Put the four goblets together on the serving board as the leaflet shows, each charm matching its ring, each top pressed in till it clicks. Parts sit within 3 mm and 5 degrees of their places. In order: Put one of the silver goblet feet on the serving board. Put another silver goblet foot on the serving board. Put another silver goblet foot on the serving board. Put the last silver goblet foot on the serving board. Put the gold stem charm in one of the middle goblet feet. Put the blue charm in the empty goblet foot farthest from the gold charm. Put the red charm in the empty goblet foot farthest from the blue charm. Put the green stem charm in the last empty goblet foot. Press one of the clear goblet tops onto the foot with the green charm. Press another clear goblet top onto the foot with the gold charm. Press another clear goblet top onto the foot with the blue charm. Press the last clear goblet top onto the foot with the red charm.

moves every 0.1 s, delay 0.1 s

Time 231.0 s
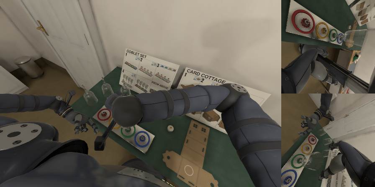C551 R481599308519594527419499559096t515489623i523604625m506604626r490540566l479539559e569564300 L436630296559498419455416469092t515507624i523399626m506400625r490460566l479461559e372550282 E520551

R498500499 B500500556
B500500564
B500500570
B500500573
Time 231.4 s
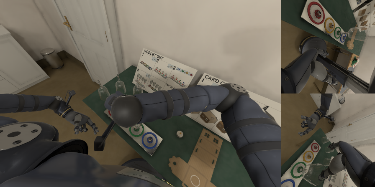C551 R481599308519594527419499559096t515489623i523604625m506604626r490540566l479539559e569564300 L436630296559498419455416469092t515507624i523399626m506400625r490460566l479461559e373550281 E520551

L500500499 B500500573
B500500571
B500500567
B500500560
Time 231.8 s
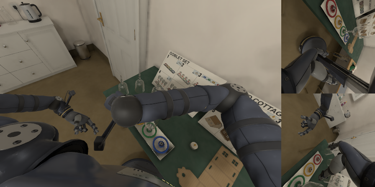C551 R481599308519594527419499559096t515489623i523604625m506604626r490540566l479539559e569564300 L436630296559498419455416469092t515507624i523399626m506400625r490460566l479461559e373550281 E520551

B500500550
B500500538
B500500526
L502499501 B500500513
